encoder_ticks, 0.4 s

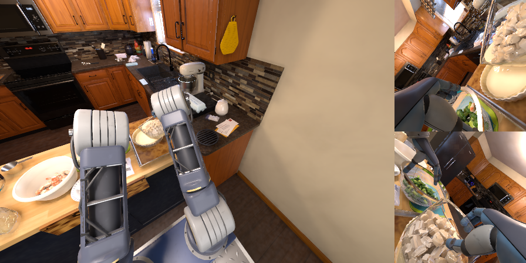R joints 7 44 -25 84 84 63 -110, 817 -226 1180, 19 24 -95, 75 60 30, 26, tips 16 32 105, 18 72 92, 4 71 93, -11 68 91. L joints -34 42 -36 102 -56 -26 67, 823 15 1140, 25 -7 -97, -93 25 -26, 81, tips 13 10 103, 18 -89 104, 3 -89 105, -11 -90 102. Torso joints 705. Camera 133 -47 1701, 60 -41 -69, -56 -83 0
2126,2554,1767,3006,3009,2770,798,26,16,32,105,18,72,92,4,71,93,-11,68,91,1664,2525,1640,3213,1405,1756,2809,81,13,10,103,18,-89,104,3,-89,105,-11,-90,102,705

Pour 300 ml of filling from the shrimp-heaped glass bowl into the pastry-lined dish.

2122,2547,1761,2999,3002,2769,816,12,17,51,97,19,68,88,4,70,94,-11,66,89,1663,2526,1640,3213,1407,1755,2808,81,13,10,103,18,-89,104,3,-89,105,-11,-90,102,706
